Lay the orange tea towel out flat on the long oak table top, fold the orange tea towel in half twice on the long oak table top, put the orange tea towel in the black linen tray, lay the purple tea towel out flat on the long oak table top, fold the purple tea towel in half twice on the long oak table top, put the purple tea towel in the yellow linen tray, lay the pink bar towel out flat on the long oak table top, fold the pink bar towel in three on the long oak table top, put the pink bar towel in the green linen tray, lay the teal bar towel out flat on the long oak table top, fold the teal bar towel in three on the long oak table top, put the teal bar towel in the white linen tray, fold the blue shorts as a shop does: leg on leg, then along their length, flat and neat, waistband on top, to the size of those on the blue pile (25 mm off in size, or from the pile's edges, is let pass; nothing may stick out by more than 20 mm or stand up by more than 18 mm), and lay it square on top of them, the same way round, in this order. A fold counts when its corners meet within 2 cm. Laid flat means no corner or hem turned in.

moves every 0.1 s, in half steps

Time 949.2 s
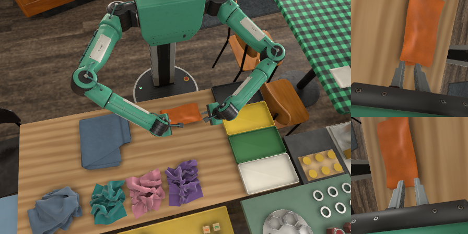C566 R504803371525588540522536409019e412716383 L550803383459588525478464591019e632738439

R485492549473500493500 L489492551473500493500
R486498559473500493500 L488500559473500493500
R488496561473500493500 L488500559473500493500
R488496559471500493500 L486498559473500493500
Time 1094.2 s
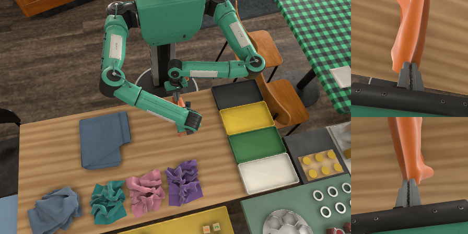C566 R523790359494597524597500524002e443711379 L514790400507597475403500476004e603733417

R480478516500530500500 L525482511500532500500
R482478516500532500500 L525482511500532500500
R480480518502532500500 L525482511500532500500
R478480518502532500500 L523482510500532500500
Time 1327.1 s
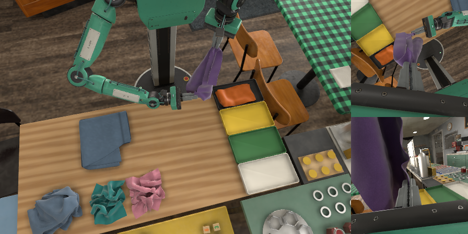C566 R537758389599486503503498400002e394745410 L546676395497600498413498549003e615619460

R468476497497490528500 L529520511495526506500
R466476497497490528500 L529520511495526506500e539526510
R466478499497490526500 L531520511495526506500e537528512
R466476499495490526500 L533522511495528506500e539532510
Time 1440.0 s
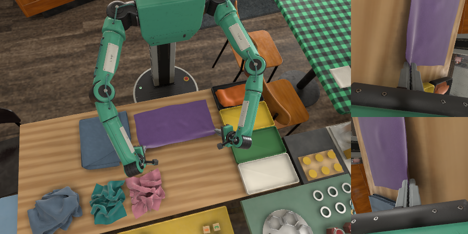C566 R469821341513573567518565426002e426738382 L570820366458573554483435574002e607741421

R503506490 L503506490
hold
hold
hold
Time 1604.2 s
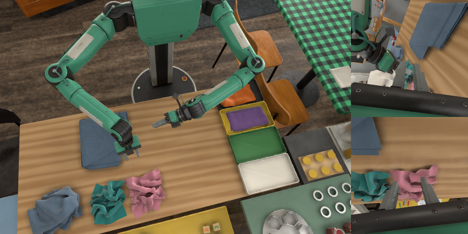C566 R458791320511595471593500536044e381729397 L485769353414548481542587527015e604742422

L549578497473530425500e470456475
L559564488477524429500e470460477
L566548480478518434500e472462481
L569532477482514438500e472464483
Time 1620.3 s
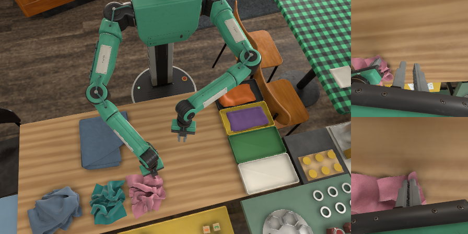C566 R483824306507598484592500540002e421746383 L518786340497595469599500489015e593723415

hold
hold
R501482508502500500504
R503462514
R505446515500500500500
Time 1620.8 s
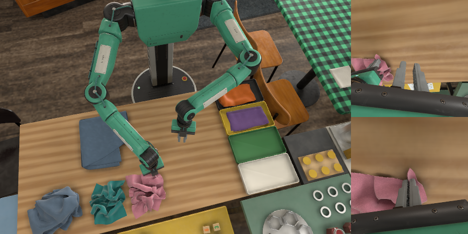C566 R483821307507599484592500540002e419744383 L518786340497595469599500489015e593723415

R506444517
R508444517
R508448517
R507448515
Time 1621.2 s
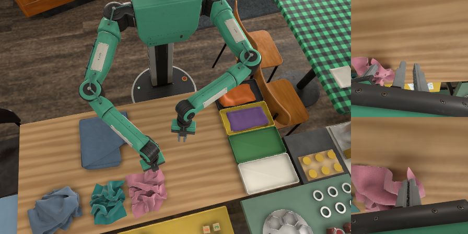C566 R485809310507598484592500540002e415738383 L518786340497595469599500489015e593722415

R507452515
R505468511
R502486504
hold
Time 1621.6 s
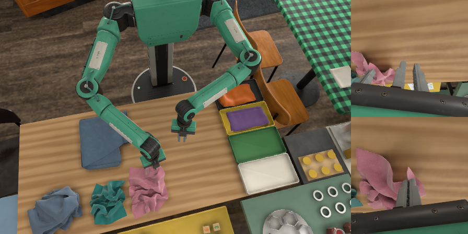C566 R486803311507598484592500540002e414735383 L518786340497595469599500489015e593722415

hold
hold
hold
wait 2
R505484513500502500500 L518500520505490509527
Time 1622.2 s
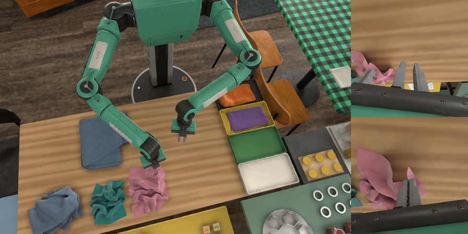C566 R485803311507599484592500540002e414735383 L518786340497595469599500489015e593722415

R508470521502504500500 L537500536511478515500
R510460521502504502500 L548500543512472519500
R512462521502504502500 L544500541512472519500
R510464521502504500500 L542500540514474517500
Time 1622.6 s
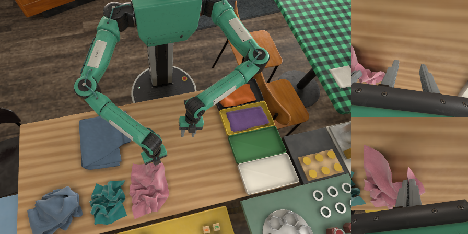C566 R487796315505599485593501537002e412732383 L527786348490596476599512508042e605725420

R510466521502504500500 L540498540514474517500
R510464521502506500500 L540498542512472517500
R512464521504504500500 L542496542512472517500
R510464521504504500500 L542498542512474517500
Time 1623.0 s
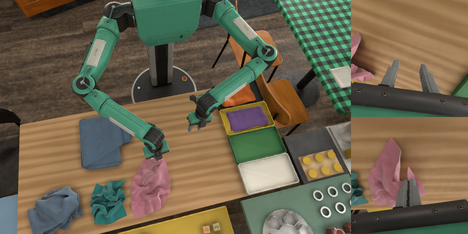C566 R489789319505599487594500534002e412729383 L535786356482597482593523529042e616728427

R510464521502504500500 L538498540512474519500
R508464521502504502500 L536498540514474517500
R506464521502506502500 L538498540514474517500
R508464523502506500500 L540498540512474517500
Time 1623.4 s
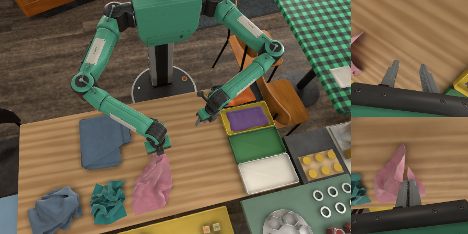C566 R491782323503599488595500531002e412725382 L544786364472595487582531549042e627731436

R508464523502504500500 L542498540512472517500
R508464521502504500500 L538498540512472517500
R508466521502504500500 L538498540512474519500
R508466521504506500500 L538496540512474519500
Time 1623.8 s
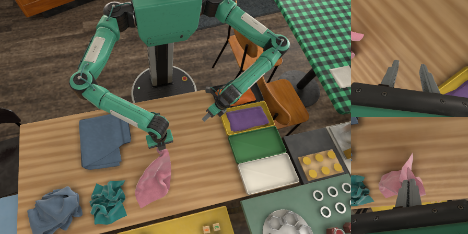C566 R493775327503599489596500528002e412722382 L553786372462592489565536567042e637734447

R510466521504506502500 L538496540514474517500
R508466523502504502500 L538496540514474517500
R508468521502504500500 L534498538512474517500
R503478514 L522498524507484511500
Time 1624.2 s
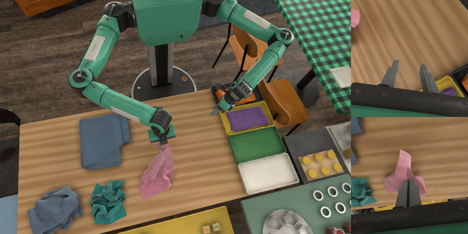C566 R495768331502600491597500524002e413719382 L561785380452587489545536582042e645736460

L507498511
hold
hold
hold
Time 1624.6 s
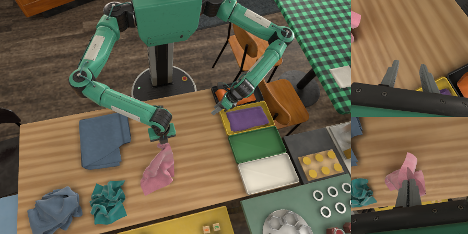C566 R495767332502600492597500524002e413718382 L562785381451586489543535583042e646736462

hold
L498498502
L496498502
R498498504
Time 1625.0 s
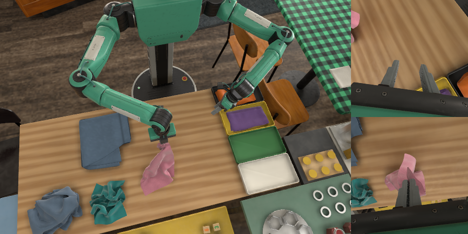C566 R495767332502600492597500524002e413718382 L562785381451586489543535583042e646736462

hold
hold
hold
hold
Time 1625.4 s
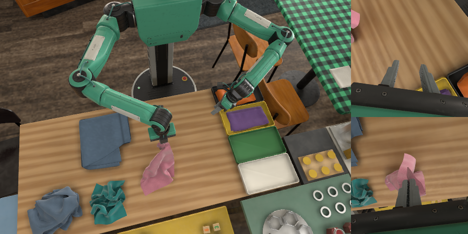C566 R495767332502600492597500524002e412718382 L562785382451586489543536583042e646736462

hold
hold
R500496502e506492499 Le498494496
R500486502e506484499 L500488502e498484496
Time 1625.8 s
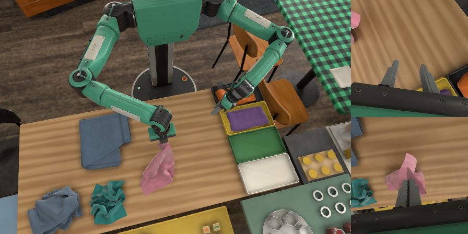C566 R495767332502600492597500524002e413718382 L562785381451586489543535583042e646735462

R500472502e506474499 L500472502e496474496
R498458502e504464498 L498458502e496464496
R498448502e504454498 L498450502e496456496
R498442502e506450499 L498442502e498452496
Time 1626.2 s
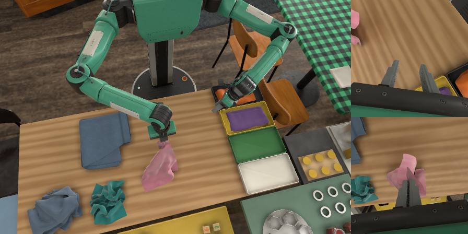C566 R495759332502600492597500524002e412710382 L562777381451586489543536583042e646727462

R500446502e506454499 L498446502e498454496
R500452502e506458499 L500452502e498458496
R498460502e504464498 L500460502e498464496
R498462502e504468498 L498464502e496466496
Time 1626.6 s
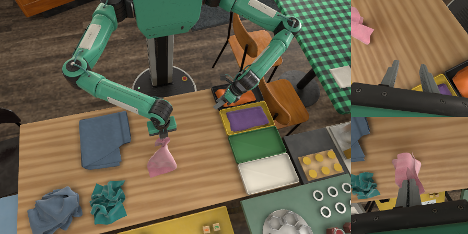C566 R495749332502600492597500524002e413700382 L562767381451586489543535583042e646718462

R498460504e504464498 L498460502e496464496
R500456504e506458499 L498454502e496458496
R498454504e506456499 L498454504e498456496
R498460502e506464499 L498460504e498462496
